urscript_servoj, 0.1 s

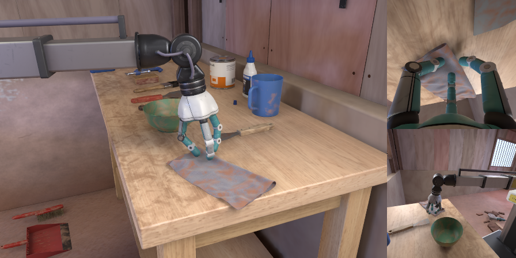R joints 15 167 167 -4 -80 21, 833 -223 19, 14 -11 -98, 80 -57 18, 33, tips 0 -24 146, 22 13 147, -21 13 147. Torso joints 661. Camera 575 -876 378, 30 87 -39, 94 -34 -3
servoj([0.2555, 0.167, 0.167, -0.0739, -1.4034, 0.3707])
rq_move(195)
set_thumb([0.000, -0.024, 0.146])
set_index([0.022, 0.013, 0.147])
set_middle([-0.021, 0.013, 0.147])
set_torso([0.661])

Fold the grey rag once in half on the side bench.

servoj([0.2199, 0.159, 0.159, -0.0781, -1.4008, 0.4072])
rq_move(186)
set_thumb([0.000, -0.031, 0.149])
set_middle([-0.021, 0.012, 0.147])
